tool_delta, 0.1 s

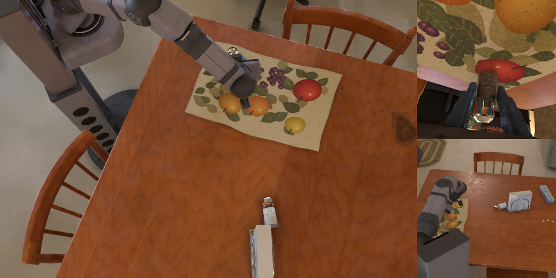R 22 1117 674, -7 70 71, -100 0 -10, 38. Camera 1166, -5 94 34, 100 5 0

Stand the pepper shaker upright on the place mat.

R504500503501500500481
